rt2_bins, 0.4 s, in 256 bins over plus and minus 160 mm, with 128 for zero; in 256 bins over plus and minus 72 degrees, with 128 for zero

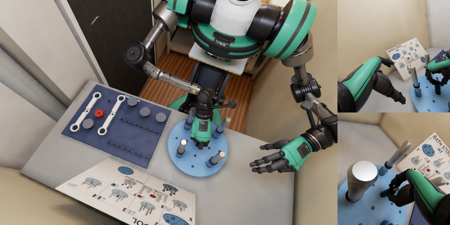R 444 82 100, 0 1 -100, 93 37 0, 15, tips 15 30 124, 24 60 125, 6 61 124, -10 43 56, -22 42 51. L 470 268 246, 26 -52 -81, -85 29 -45, 96, tips 15 12 123, 24 -105 124, 6 -106 125, -10 -40 66, -22 -39 60. Base. Camera 715 36 804, -42 -17 -89, -43 90 2

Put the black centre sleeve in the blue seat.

0 128 128 140 128 128 128 197 128 121 129 129 133 129 128 132 128 128 128 128 128 128 128 128 128 128 128 128 128 0 128 128 128 128 128 128 128 128 128 128 128 128 128 128 128 128 128 128
